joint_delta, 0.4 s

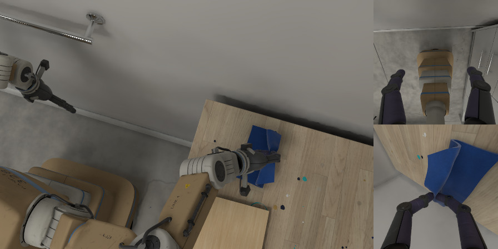R joints 7 134 -27 111 -39 -10 15, 366 -687 988, 46 -54 -71, 2 80 -59, 1, tips 0 -11 145, 0 7 144. L joints 116 -14 -96 79 -83 24 -87, 346 -18 898, 0 0 -100, 0 -100 0, 126, tips 0 75 146, 0 -74 147. Torso joints 390. Camera 120 -527 1905, 27 8 -96, 29 -96 0

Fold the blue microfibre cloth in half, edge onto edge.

R418494574592410301576499t500509496i500489495
